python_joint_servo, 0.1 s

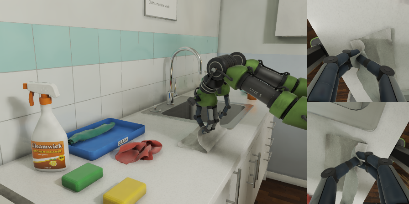R joints -12 27 87 6 -79 170, 648 -86 81, -8 -3 -100, -92 -39 9, 0, tips 0 -5 142, 12 4 144, -12 4 144. L joints -10 23 93 8 -80 168, 633 115 79, -6 2 -100, 92 -39 -7, 0, tips 0 5 142, 12 -4 145, -12 -4 145. Torso joints 694. Base. Camera 339 912 381, 53 -82 -24, -84 -55 1
right.servo_j([-0.218, 0.464, 1.522, 0.107, -1.381, 2.974])
right.gripper.move(0.000)
right.move_thumb(0.000, -0.005, 0.142)
right.move_index(0.012, 0.004, 0.144)
right.move_middle(-0.012, 0.004, 0.144)
left.servo_j([-0.167, 0.396, 1.620, 0.139, -1.396, 2.931])
left.gripper.move(0.000)
left.move_thumb(0.000, 0.005, 0.142)
left.move_index(0.012, -0.004, 0.145)
left.move_middle(-0.012, -0.004, 0.145)
torso.move(0.694)
base.move(0.000, 0.000, 0.000)

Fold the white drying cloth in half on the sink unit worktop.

right.servo_j([-0.219, 0.585, 1.260, 0.086, -1.344, 2.974])
right.move_thumb(0.000, 0.011, 0.133)
right.move_index(0.012, -0.009, 0.138)
right.move_middle(-0.012, -0.009, 0.138)
left.servo_j([-0.169, 0.508, 1.385, 0.112, -1.385, 2.930])
left.move_thumb(0.000, -0.012, 0.133)
left.move_index(0.012, 0.010, 0.138)
left.move_middle(-0.012, 0.010, 0.138)
